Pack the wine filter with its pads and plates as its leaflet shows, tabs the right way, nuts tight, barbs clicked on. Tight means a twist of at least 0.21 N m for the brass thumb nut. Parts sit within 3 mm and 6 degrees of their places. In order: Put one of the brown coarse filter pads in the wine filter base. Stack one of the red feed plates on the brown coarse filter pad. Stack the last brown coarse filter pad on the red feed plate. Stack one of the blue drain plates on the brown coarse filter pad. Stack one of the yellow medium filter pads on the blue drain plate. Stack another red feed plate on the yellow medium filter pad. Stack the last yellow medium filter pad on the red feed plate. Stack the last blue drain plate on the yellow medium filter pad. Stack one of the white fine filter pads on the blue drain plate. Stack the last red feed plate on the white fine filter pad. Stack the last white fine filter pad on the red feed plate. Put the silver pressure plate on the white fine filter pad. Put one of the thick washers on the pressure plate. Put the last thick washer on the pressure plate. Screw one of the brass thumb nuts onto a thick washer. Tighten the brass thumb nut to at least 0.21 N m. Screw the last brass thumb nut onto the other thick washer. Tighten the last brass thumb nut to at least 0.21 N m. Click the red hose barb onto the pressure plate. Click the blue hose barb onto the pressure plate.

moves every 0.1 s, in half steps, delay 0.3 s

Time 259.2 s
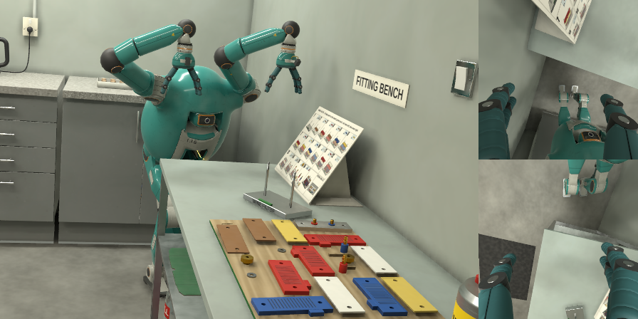C514 R455577824500600500588500547126t500425646i512574647m488574647e390554815 L555568850500600500412500453126t500575645i512426647m488426647e494545874

hold
R500494500 L500494500
R499480502e499482504 L499480502e499482504
R499464502498500499500e498464506 L499462504498500499500e500464506
R499450502e500454506 L499450502e502454507
R499448502e502454505 L500448500e504452506
R500450500e502454507 L500450500e504452506
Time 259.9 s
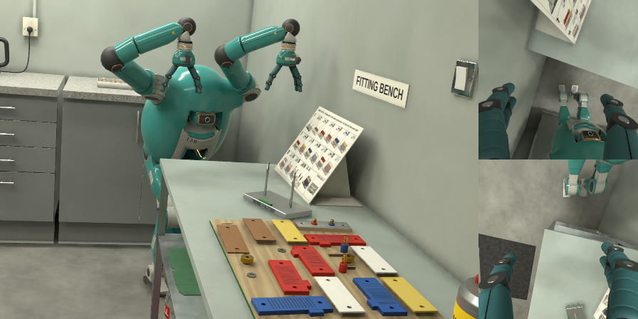C514 R455575824500600500588500547126t500425646i512574647m488574647e390553816 L555567850500600500412500453126t500575645i512426647m488426647e494543875

R501458498e500458506 L500458500e502458505
R500462500e498462506 L500464500e500462504
R500466500e499462504 L501466498e501462503
R501478498e494466504 L501476496e499468502
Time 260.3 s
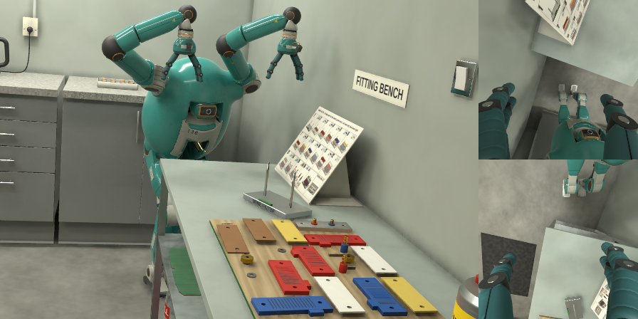C514 R455563825500600499588500547126t500425646i512574647m488574647e390543817 L555554850500600499412500453126t500575645i512426647m488426647e494533876

R501494496502500501500 L501494496502500501500
L501504498
hold
hold
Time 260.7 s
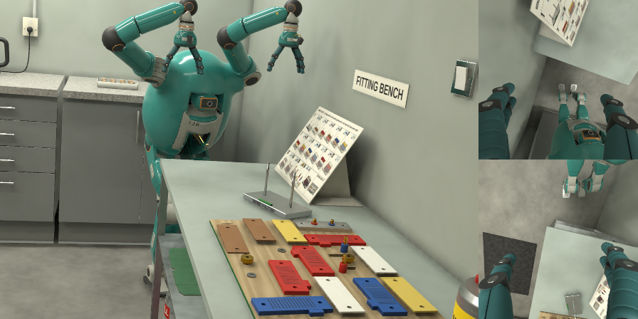C514 R455557824500600499588500547126t500425646i512574647m488574647e390535818 L555548850500600499412500453126t500575645i512426647m488426647e494525877

hold
hold
B500499500
B500497500
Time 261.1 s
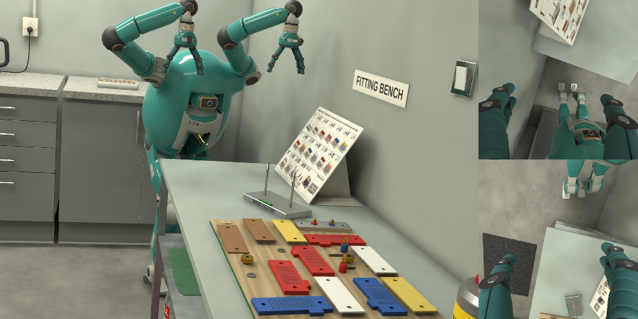C514 R455557824500600500588500547126t500425646i512574647m488574647e390535818 L555549850500600500412500453126t500575645i512426647m488426647e495525877

B500495500
B500492500
B500490500
B501489500
B501487500
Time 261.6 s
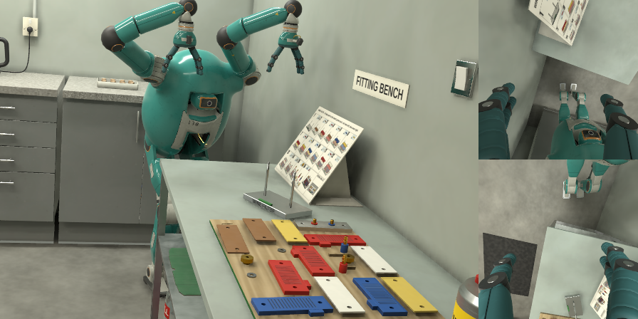C514 R454557824500600500588500547126t500425646i512574647m488574647e389535818 L554549849500600500412500453126t500575645i512426647m488426647e494525876

B501485500
B500483500
B500481500
B501479500
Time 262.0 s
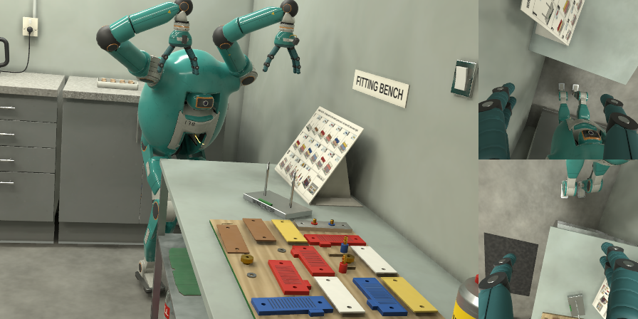C514 R450557821500600500588500547126t500425646i512574647m488574647e385535815 L550548847500600500412500453126t500575645i512426647m488426647e490525874

B501477500
B501475500
B501474500
B501473500
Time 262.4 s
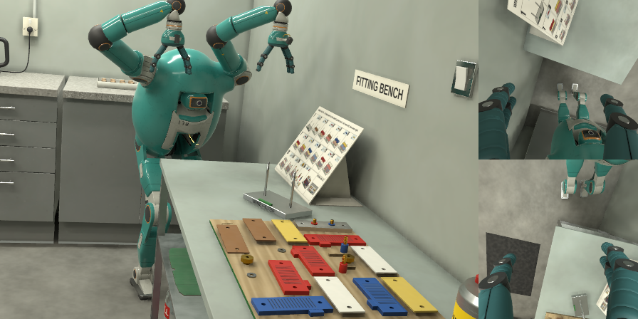C514 R443557817500600500588500547126t500425646i512574647m488574647e378535811 L543548843500600500412500453126t500575645i512426647m488426647e483525870

B501471500
B501469500
B501468500
B501467500
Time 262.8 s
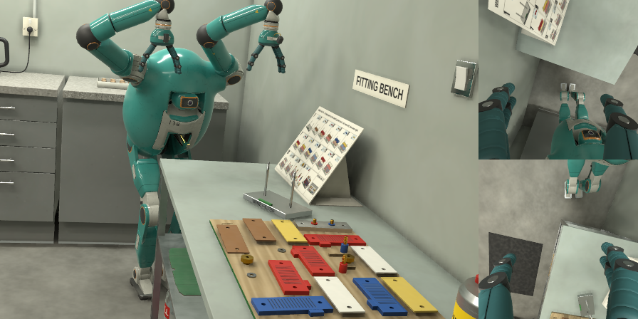C514 R433557812500600500588500547126t500425646i512574647m488574647e368535806 L533548837500600500412500453126t500575645i512426647m488426647e473525864

B501466501
B502464501
B502463500
B501463500
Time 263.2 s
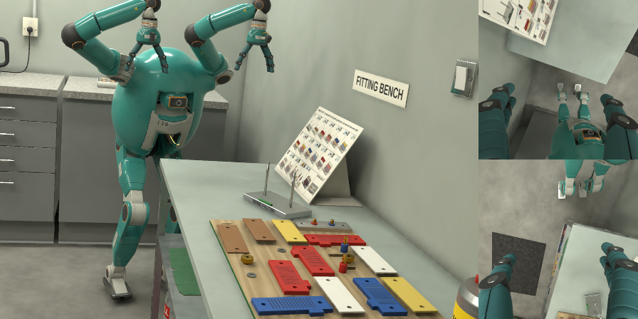C514 R421557805500600500588500547126t500425646i512574647m488574647e356535799 L521548830500600500412500453126t500575645i512426647m488426647e461525857

R500500500 B501462500
B501461500
B501461500
B502460500
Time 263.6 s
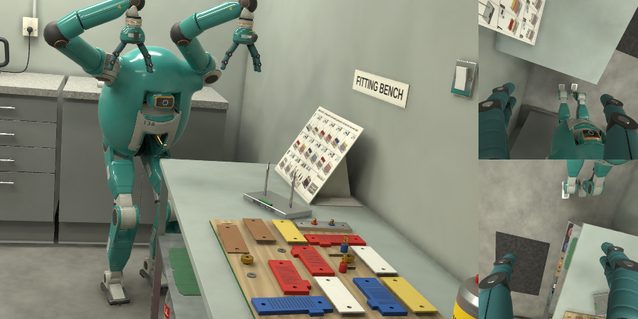C514 R408557796500600500588500547126t500425646i512574647m488574647e343535791 L508549822500600500412500453126t500575645i512426647m488426647e447525849

B502460500
B501459500
B501459500
B502459500
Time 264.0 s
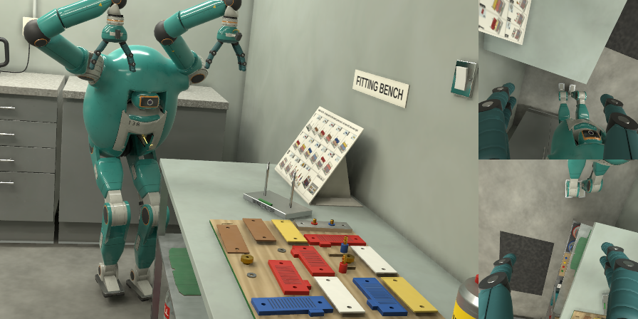C514 R393557788500600500588500547126t500425646i512574647m488574647e328535782 L493548814500600500412500453126t500575645i512426647m488426647e433525841

B502459500
B501459500
B501459500
B501460500
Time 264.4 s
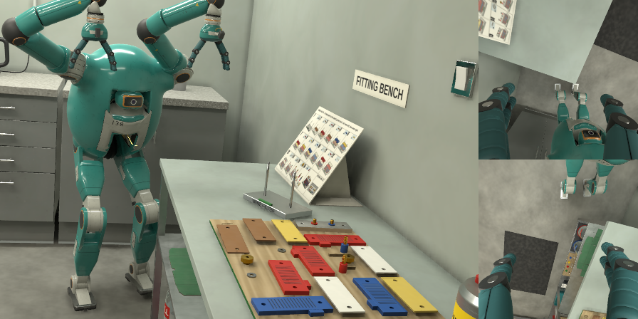C514 R378557779500600500588500547126t500425646i512574647m488574647e313535773 L478548805500600500412500453126t500575645i512426647m488426647e417525832

B502461501
B502461501
B502461500
B501462500
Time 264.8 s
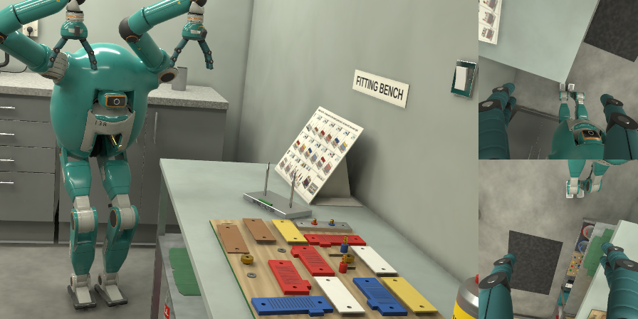C514 R362557770500600500588500547126t500425646i512574647m488574647e297535764 L462548796500600500412500453126t500575645i512426647m488426647e402525823

B501463500
B501464500
B501465500
B501466500
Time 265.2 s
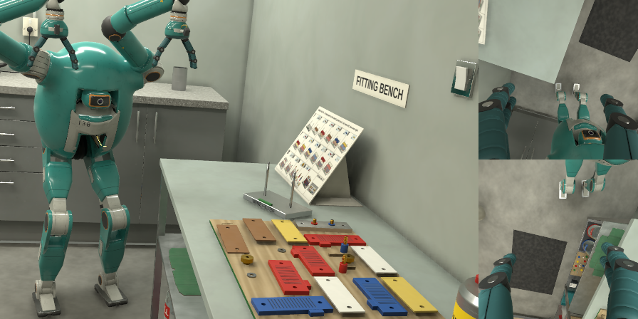C514 R348557762500600500588500547126t500425646i512574647m488574647e283535756 L448548788500600500412500453126t500575645i512426647m488426647e388525814

B501467500
B501468500
B501470500
B501471500
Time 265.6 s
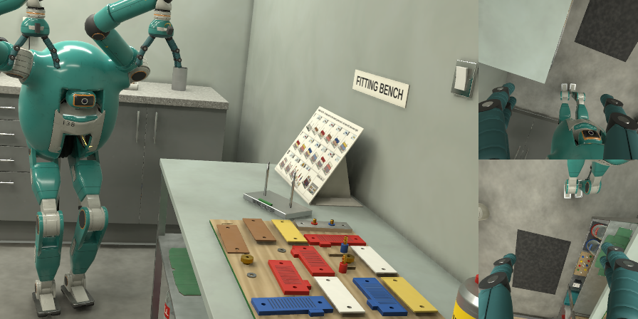C514 R335557754500600500588500547126t500425646i512574647m488574647e270535748 L435548780500600500412500453126t500575645i512426647m488426647e374525807

B501473500
B501475500
B501476500
B501478500
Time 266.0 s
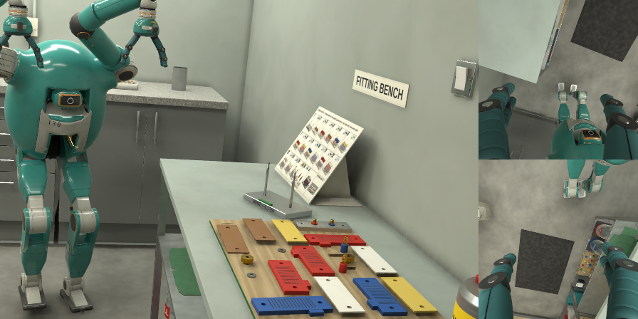C514 R325557748500600500588500547126t500425646i512574647m488574647e258535741 L425548774500600500412500453126t500575645i512426647m488426647e363525800

B501479500
B501481500
B501483500
B500486500
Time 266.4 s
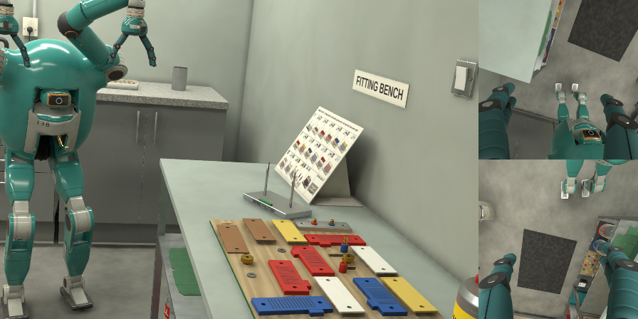C514 R314557742500600500588500547126t500425646i512574647m488574647e249535736 L414548768500600500412500453126t500575645i512426647m488426647e354525795

B500488500
B500489500
B501491500
B501493500
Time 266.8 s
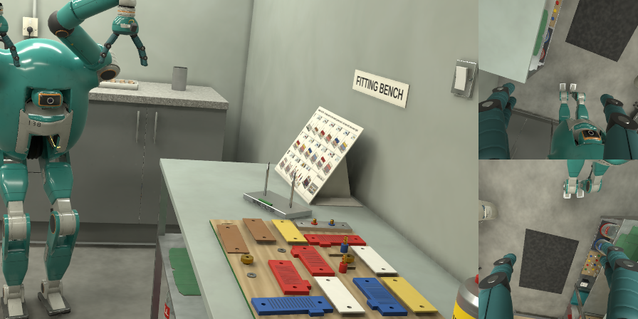C514 R308557738500600500588500547126t500425646i512574647m488574647e243535732 L408548764500600500412500453126t500575645i512426647m488426647e348525791

B500495500
hold
hold
B501499502
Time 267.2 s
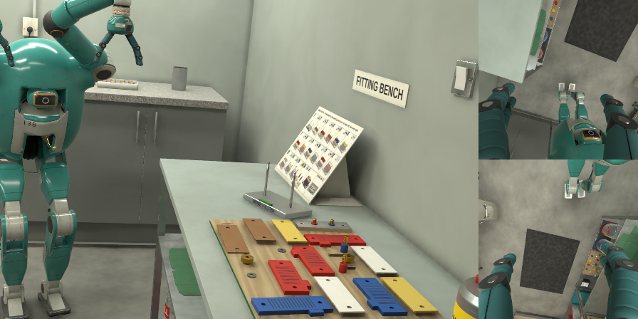C514 R305557736500600500588500547126t500425646i512574647m488574647e239535730 L404548762500600500412500453126t500575645i512426647m488426647e344525789

B503497504
B504494506
B505492508
B507491510
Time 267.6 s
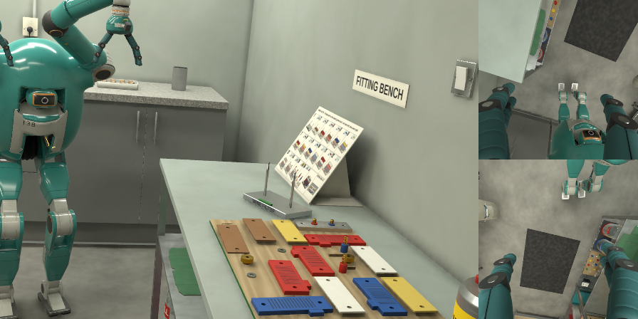C514 R304557736500600500588500547126t500425646i512574647m488574647e239535730 L404548762500600500412500453126t500575645i512426647m488426647e344525789

B508490512
B510488515
B511486517
B512484518
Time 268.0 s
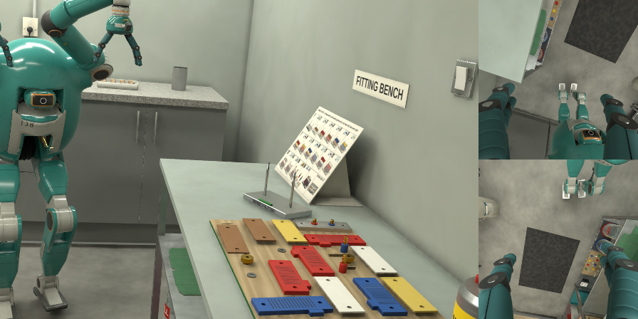C514 R305557733500600500587500549126t500425646i512574647m488574647e240535725 L404548761500600500413500451126t500575645i512426647m488426647e343525786

B513482520
B515481522
B516479524
B517478525
